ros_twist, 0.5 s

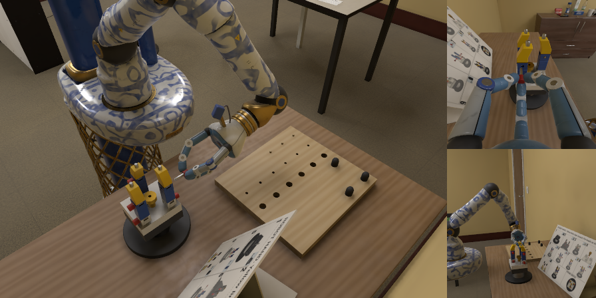R 465 -76 166, -3 -96 -28, -86 16 -48, 8, tips 0 -13 146, 11 6 146, -9 4 146. Base. Camera 873 -322 704, -54 45 -71, 66 75 -2

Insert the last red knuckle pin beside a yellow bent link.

twist: {linear: {x: -0.006, y: -0.012, z: -0.003}, angular: {x: -0.04, y: 0.00, z: 0.02}}
gripper: {position: 0.000}
thumb: {thumb_x: 0.000, thumb_y: 0.000, thumb_z: 0.000}
index: {index_x: 0.000, index_y: 0.000, index_z: 0.000}
middle: {middle_x: 0.000, middle_y: 0.000, middle_z: 0.000}
cmd_vel: {linear: {x: 0.000, y: 0.000}, angular: {z: 0.000}}
